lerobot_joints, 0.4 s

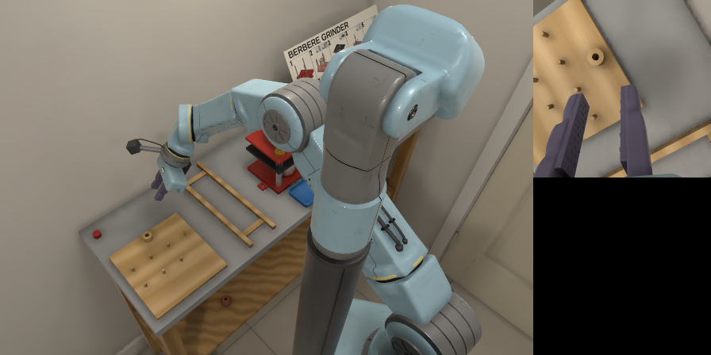R joints -53 49 8 81 27 51 70, 323 601 942, -34 48 -81, 82 57 0, 28. Torso joints 524. Base. Camera -264 200 1705, 65 15 -74, 22 -98 0
{"j1.pos": -52.7, "j2.pos": 49.0, "j3.pos": 7.8, "j4.pos": 80.6, "j5.pos": 27.3, "j6.pos": 51.1, "j7.pos": 70.4, "grip.pos": 39, "t1.pos": 523.8, "forward.pos": 0.0, "left.pos": 0.0, "turn_left.pos": 0.0}

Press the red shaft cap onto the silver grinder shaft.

{"j1.pos": -58.4, "j2.pos": 57.4, "j3.pos": 9.8, "j4.pos": 72.4, "j5.pos": 35.6, "j6.pos": 42.3, "j7.pos": 75.9, "grip.pos": 39, "t1.pos": 523.8, "forward.pos": 0.0, "left.pos": 0.0, "turn_left.pos": 0.0}
